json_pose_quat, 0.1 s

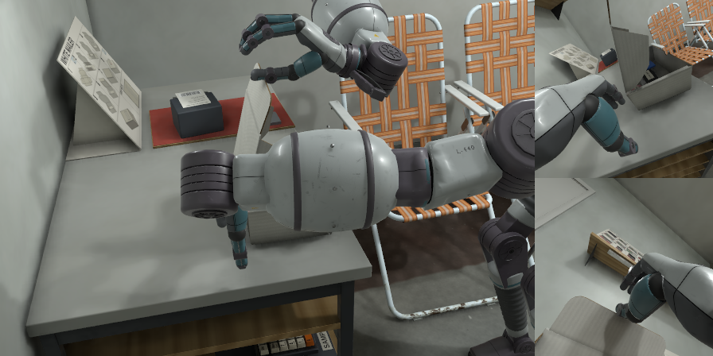R 764 14 1129, 96 -8 -28, 28 -3 96, 33, tips 21 35 152, 30 88 155, 6 88 154. L 855 173 865, -11 -13 -99, 1 99 -13, 90, tips 21 -3 153, 30 -113 155, 5 -113 154. Base. Camera 956 1006 1470, -17 -85 -50, -97 23 -6
{"right": {"position": [0.764, 0.014, 1.129], "rotation": [0.442, 0.591, 0.538, 0.408], "gripper": 0.033, "thumb": [0.021, 0.035, 0.152], "index": [0.030, 0.088, 0.155], "middle": [0.006, 0.088, 0.154]}, "left": {"position": [0.855, 0.173, 0.865], "rotation": [0.053, -0.006, -0.996, 0.067], "gripper": 0.090, "thumb": [0.021, -0.003, 0.153], "index": [0.030, -0.113, 0.155], "middle": [0.005, -0.113, 0.154]}, "base": [0.000, 0.000, 0.000]}

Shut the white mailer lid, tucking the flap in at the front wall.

{"right": {"position": [0.748, 0.014, 1.106], "rotation": [0.487, 0.557, 0.504, 0.446], "gripper": 0.046, "thumb": [0.020, 0.021, 0.153], "index": [0.029, 0.088, 0.155], "middle": [0.006, 0.089, 0.155]}, "left": {"position": [0.857, 0.173, 0.864]}}
